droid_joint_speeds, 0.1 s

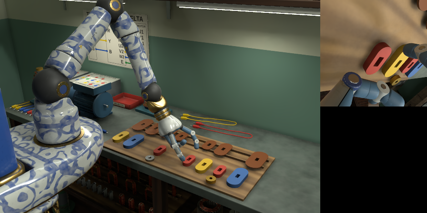R joints -3 49 -29 127 80 -11 -6, 382 -272 40, 1 -55 -84, 1 -84 55, 75, tips 0 28 100, 47 27 147, -47 27 147. Torso joints 588. Base. Camera -528 -857 693, 73 55 -39, 59 -81 -3

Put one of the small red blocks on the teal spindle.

[-0.30, 0.30, -0.32, -0.19, 0.96, 0.32, -0.74, 0.47, 0.000, 0.000, 0.000, 0.000, 0.000, 0.000, 0.000, 0.000, 0.000, 0.000, 0.000, 0.000, 0.00]
